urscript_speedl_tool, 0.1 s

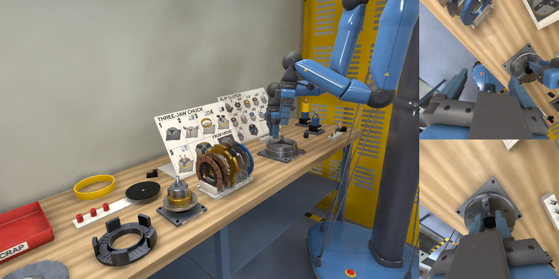R 293 425 1245, -1 100 0, -21 0 98, 30. L 284 286 1041, -11 99 5, 19 -3 98, 94. Base. Camera 533, -2 33 95, 100 7 0

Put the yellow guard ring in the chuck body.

speedl(in_tool([-0.084, 0.066, -0.203, -0.05, 0.14, -0.32]), a=5) # right
rq_move(174) # right
speedl(in_tool([0.000, 0.000, 0.000, 0.00, 0.00, 0.00]), a=5) # left
rq_move(0) # left
set_base([0.000, 0.000, 0.00])
